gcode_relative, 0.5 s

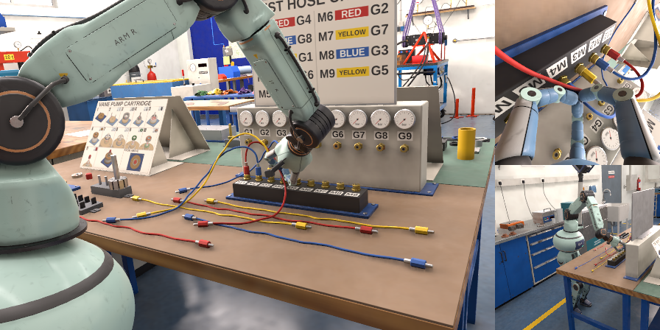R 594 -80 887, 54 61 -58, 38 44 81, 4, tips 0 -8 128, 10 5 133, -10 5 133. Base. Camera -315 -592 1179, 80 55 -25, 55 -83 -9

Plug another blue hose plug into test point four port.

G91 G1 X-1.0 Y-1.0 Z9.1 A0.0 B0.0 C0.0 S0.0
M100 (thumb) 0.0 -3.8 2.3
M100 (index) 8.9 4.6 4.1
M100 (middle) -7.6 5.0 4.4
